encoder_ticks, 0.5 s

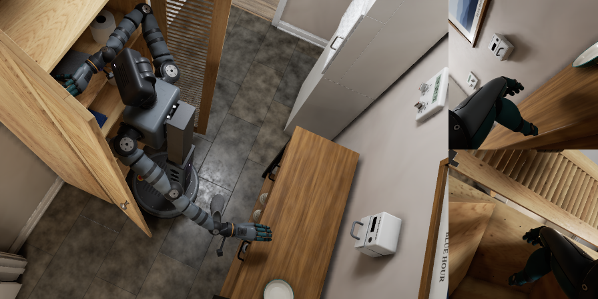R joints 118 41 -92 132 36 -18 2, 365 103 1250, 81 57 -17, -56 82 10, 88, tips 15 -5 124, 21 99 126, 4 98 125, -12 99 122, -28 99 105. L joints -60 14 -115 9 -13 31 -56, -604 218 880, -66 -31 -68, 68 12 -72, 88, tips 15 4 125, 21 -99 126, 4 -98 125, -12 -99 122, -28 -99 105. Torso joints 743. Camera -346 549 2402, 4 -39 -92, -91 -39 13
3389,2518,1006,3547,2463,1841,2066,88,15,-5,124,21,99,126,4,98,125,-12,99,122,-28,99,105,1363,2207,737,2153,1901,2398,1412,88,15,4,125,21,-99,126,4,-98,125,-12,-99,122,-28,-99,105,743

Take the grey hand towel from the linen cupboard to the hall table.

3400,2500,1031,3534,2554,1693,2204,89,15,-5,124,21,99,125,4,99,125,-12,99,122,-28,100,105,1372,2228,746,2198,1880,2376,1425,88,15,5,125,21,-98,125,4,-98,125,-12,-99,122,-28,-100,105,743
